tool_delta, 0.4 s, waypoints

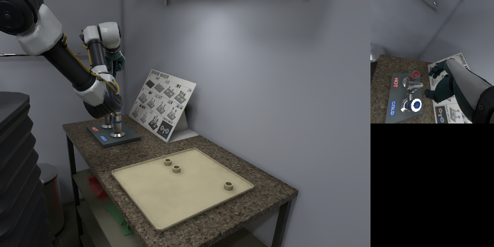R -315 233 1140, -4 100 3, -10 -4 99, 38, tips 15 20 124, 24 74 125, 7 74 125, -10 40 66, -22 39 60. Base. Camera 512, 2 36 93, 100 -5 0

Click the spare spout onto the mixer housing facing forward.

R465490448501499500531t500484500i500516500m499516500r500500500l500500500 B500500500
